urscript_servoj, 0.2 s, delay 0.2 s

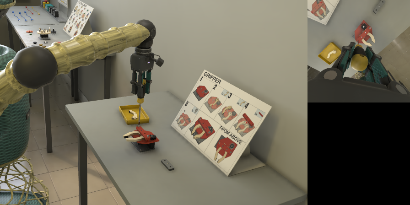R joints 135 39 66 100 -56 -91 -85, 689 -150 241, 0 0 -100, -66 -75 0, 31. Torso joints 405. Base. Camera 626 -1440 769, 8 91 -41, 100 -6 7
servoj([2.3561, 0.6737, 1.1493, 1.7446, -0.9732, -1.5868, -1.4765])
rq_move(185)
set_torso([0.405])
set_base([0.000, 0.000, 0.0000])

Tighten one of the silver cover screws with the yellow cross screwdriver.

servoj([2.2745, 0.6939, 1.2616, 1.7386, -1.0272, -1.6466, -2.2012])
rq_move(255)
set_base([0.000, 0.000, -0.0003])
